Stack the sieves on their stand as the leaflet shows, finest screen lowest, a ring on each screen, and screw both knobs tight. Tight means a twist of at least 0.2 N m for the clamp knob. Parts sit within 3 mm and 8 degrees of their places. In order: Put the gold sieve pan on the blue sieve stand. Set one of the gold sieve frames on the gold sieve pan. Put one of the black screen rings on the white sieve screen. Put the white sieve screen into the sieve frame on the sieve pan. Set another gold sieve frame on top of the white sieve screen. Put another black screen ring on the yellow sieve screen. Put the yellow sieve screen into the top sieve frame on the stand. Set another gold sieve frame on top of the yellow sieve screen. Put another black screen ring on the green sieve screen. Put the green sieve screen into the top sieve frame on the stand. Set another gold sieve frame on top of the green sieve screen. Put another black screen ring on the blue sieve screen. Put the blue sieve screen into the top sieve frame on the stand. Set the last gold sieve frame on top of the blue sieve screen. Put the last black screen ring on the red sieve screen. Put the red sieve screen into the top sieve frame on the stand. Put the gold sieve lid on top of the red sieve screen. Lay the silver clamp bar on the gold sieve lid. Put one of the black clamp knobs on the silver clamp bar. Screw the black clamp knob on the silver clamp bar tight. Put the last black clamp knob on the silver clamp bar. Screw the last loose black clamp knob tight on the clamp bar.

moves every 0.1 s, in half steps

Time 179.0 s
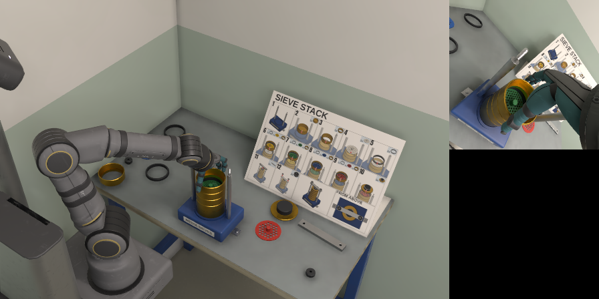C541 R492761521500600500557500582081t513486602i518594602m503593604e410692468

Ri500499501
R502496501
R502484501
R502468504
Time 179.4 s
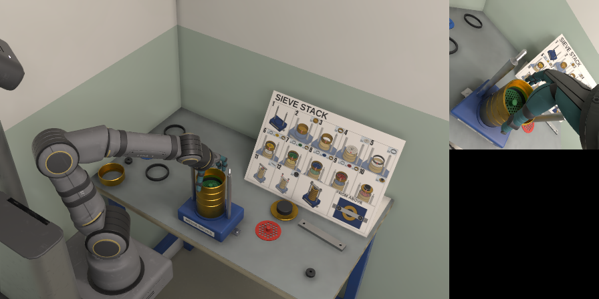C541 R492759521500600500557500582081t513486602i517593602m503593604e410692468

R505454522500496500500
R507450546500492500500
R508460582500484500500
R506476612500480500500
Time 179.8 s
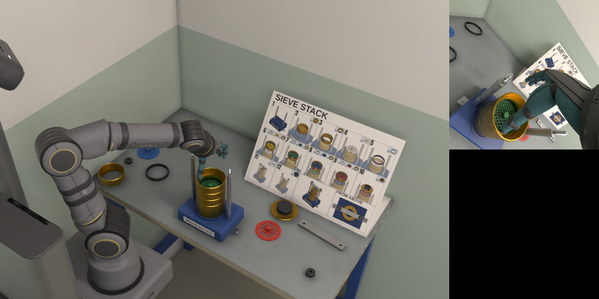C541 R493753528500600500553500585081t513486602i517593602m503593604e412691469

R499496631500476500500
R488512641500476500500
R474524641502476501500
R463532639502478501500
